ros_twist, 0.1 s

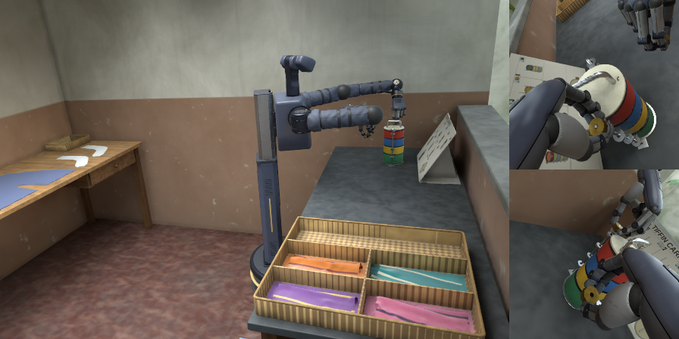R 470 113 962, 22 11 -97, 87 42 25, 16, tips 15 31 124, 24 62 125, 6 62 125, -10 43 56, -22 42 51. L 648 185 1007, 0 0 -100, 17 99 0, 17, tips 17 -29 125, 24 -61 125, 7 -62 125, -10 -42 56, -22 -41 51. Base. Camera -106 -2141 1630, -4 94 -34, 100 1 -8

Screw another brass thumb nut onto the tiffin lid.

right_twist: {linear: {x: 0.000, y: 0.000, z: 0.000}, angular: {x: 0.00, y: 0.00, z: 0.00}}
right_gripper: {position: 0.002}
right_thumb: {thumb_x: 0.000, thumb_y: 0.000, thumb_z: 0.000}
right_index: {index_x: 0.000, index_y: 0.000, index_z: 0.000}
right_middle: {middle_x: 0.000, middle_y: 0.000, middle_z: 0.000}
right_ring: {ring_x: 0.000, ring_y: 0.000, ring_z: 0.000}
right_little: {little_x: 0.000, little_y: 0.000, little_z: 0.000}
left_twist: {linear: {x: -0.001, y: 0.002, z: 0.003}, angular: {x: -0.03, y: 0.03, z: -0.11}}
left_gripper: {position: 0.003}
left_thumb: {thumb_x: 0.000, thumb_y: 0.000, thumb_z: 0.000}
left_index: {index_x: 0.000, index_y: 0.000, index_z: 0.000}
left_middle: {middle_x: 0.000, middle_y: 0.000, middle_z: 0.000}
left_ring: {ring_x: 0.000, ring_y: 0.000, ring_z: 0.000}
left_little: {little_x: 0.000, little_y: 0.000, little_z: 0.000}
cmd_vel: {linear: {x: 0.000, y: 0.000}, angular: {z: 0.00}}
